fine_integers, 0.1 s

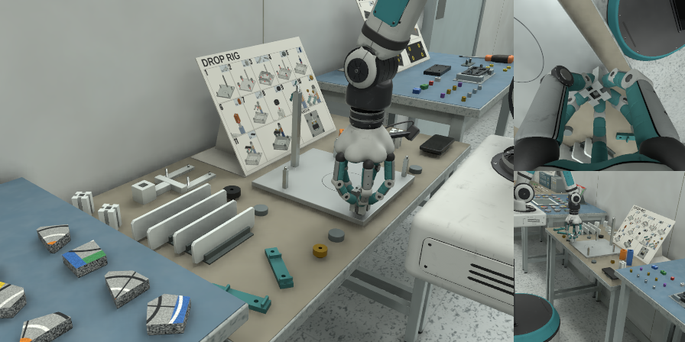R 355 -86 59, 0 -4 -100, 0 100 -4, 19, tips 0 -21 145, 18 -6 146, 9 13 144, -9 13 145, -20 -6 145. Base. Camera 36 642 471, 56 -71 -42, -79 -62 0
35510,-8644,5915,39,-31360,669,1901,0,-2095,14517,1788,-613,14578,850,1323,14441,-898,1305,14462,-1997,-631,14538,0,0,0

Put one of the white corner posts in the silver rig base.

35619,-8674,5291,66,-31381,694,437,0,-594,13648,-544,200,13044,651,-677,13441,-598,-595,13462,48,207,13250,-22,-22,4
